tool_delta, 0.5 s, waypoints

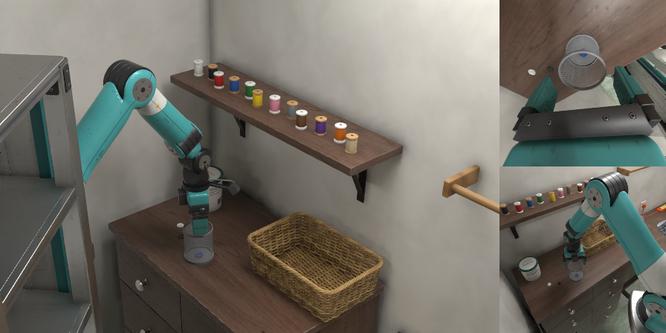R -138 1033 1585, 0 100 0, 20 0 -98, 94. Camera 1159, 0 48 88, 100 0 0

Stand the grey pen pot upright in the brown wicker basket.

R497499547
